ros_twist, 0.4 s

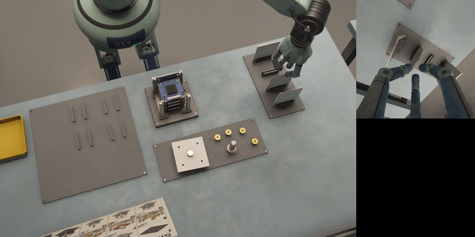R 431 448 126, -1 0 -100, -100 1 1, 17, tips 0 -17 147, 14 8 147, -14 8 147. Base. Camera 934 -64 1136, -39 12 -91, 29 96 0

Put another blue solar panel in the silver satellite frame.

twist: {linear: {x: 0.005, y: -0.007, z: -0.040}, angular: {x: 0.02, y: -0.02, z: 0.00}}
gripper: {position: 0.029}
thumb: {thumb_x: 0.000, thumb_y: -0.015, thumb_z: 0.000}
index: {index_x: 0.013, index_y: 0.008, index_z: 0.000}
middle: {middle_x: -0.014, middle_y: 0.007, middle_z: -0.001}
cmd_vel: {linear: {x: 0.000, y: 0.000}, angular: {z: 0.000}}
